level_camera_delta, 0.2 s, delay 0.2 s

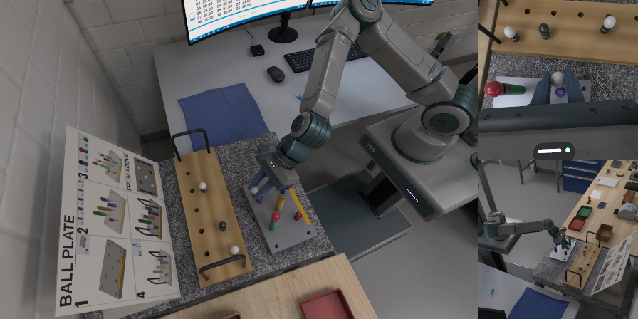R 34 631 296, -53 80 -28, -47 0 88, 21. Camera 1643, -1 85 53, 100 2 0

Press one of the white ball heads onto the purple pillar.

R509504506500500500479
